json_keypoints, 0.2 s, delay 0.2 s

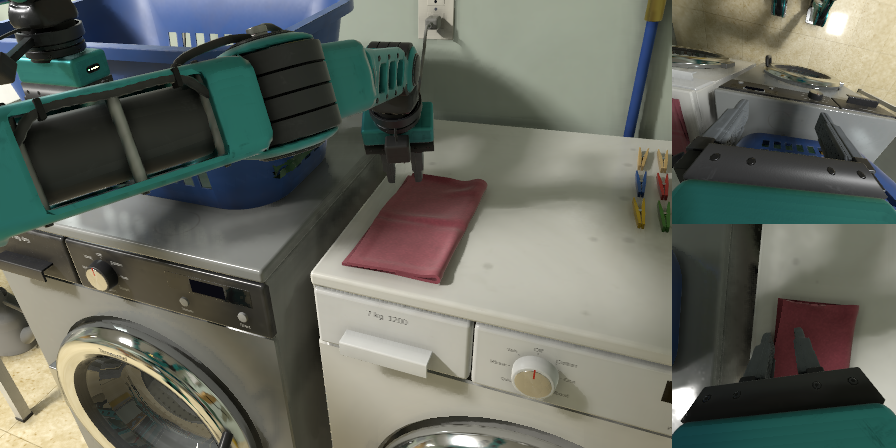R 696 -340 901, 44 7 -89, 27 -96 5, 30. L 408 -33 1025, 0 0 -100, 0 100 0, 94. Camera -37 -595 1296, 75 39 -53, 42 -91 -8
{"right": {"points": [643.5, -348.2, 1008.3, 689.9, -315.7, 899.6, 703.1, -363.4, 902.3]}, "left": {"points": [408.5, -33.3, 1144.9, 408.4, 23.7, 1024.9, 408.5, -90.3, 1024.9]}}

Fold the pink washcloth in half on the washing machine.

{"right": {"points": [639.2, -344.1, 1006.1, 690.7, -307.0, 901.3, 692.8, -356.4, 896.6]}, "left": {"points": [408.6, -33.0, 1144.5, 408.5, 24.0, 1024.6, 408.6, -90.0, 1024.5]}}
